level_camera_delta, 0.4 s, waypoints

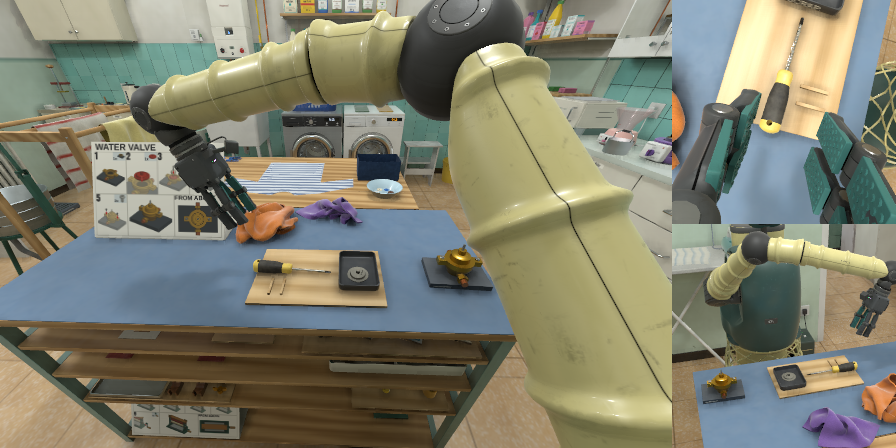R -219 284 484, 42 91 -2, -4 0 -100, 47. Camera 475, 0 55 84, 100 0 0

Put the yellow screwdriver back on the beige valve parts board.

done
